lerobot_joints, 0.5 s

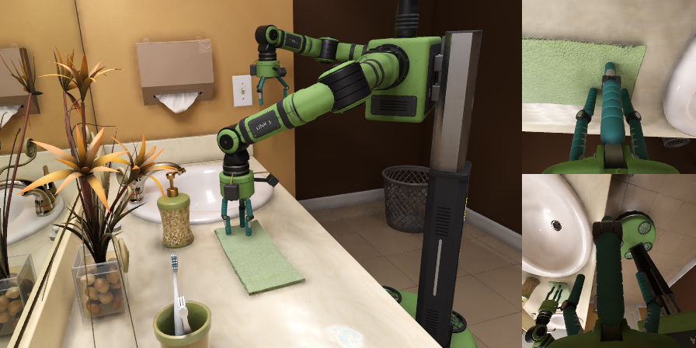R joints 96 3 -78 71 -89 103 -111, 496 42 1054, 0 0 -100, 0 -100 0, 102. L joints 88 96 -114 94 88 -65 78, 316 550 825, 0 0 -100, 98 -20 0, 46. Torso joints 727. Camera -198 1319 1272, 48 -82 -32, -87 -49 -4
{"right_j1.pos": 95.6, "right_j2.pos": 2.8, "right_j3.pos": -78.5, "right_j4.pos": 70.7, "right_j5.pos": -88.6, "right_j6.pos": 102.9, "right_j7.pos": -111.4, "right_grip.pos": 100, "left_j1.pos": 88.5, "left_j2.pos": 95.8, "left_j3.pos": -113.9, "left_j4.pos": 94.3, "left_j5.pos": 87.9, "left_j6.pos": -64.7, "left_j7.pos": 77.5, "left_grip.pos": 45, "t1.pos": 727.0}

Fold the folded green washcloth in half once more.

{"right_j1.pos": 95.8, "right_j2.pos": 2.7, "right_j3.pos": -78.4, "right_j4.pos": 70.5, "right_j5.pos": -88.5, "right_j6.pos": 103.1, "right_j7.pos": -111.5, "right_grip.pos": 100, "left_j1.pos": 93.3, "left_j2.pos": 111.2, "left_j3.pos": -104.0, "left_j4.pos": 106.2, "left_j5.pos": 85.6, "left_j6.pos": -79.7, "left_j7.pos": 60.9, "left_grip.pos": 81, "t1.pos": 724.6}
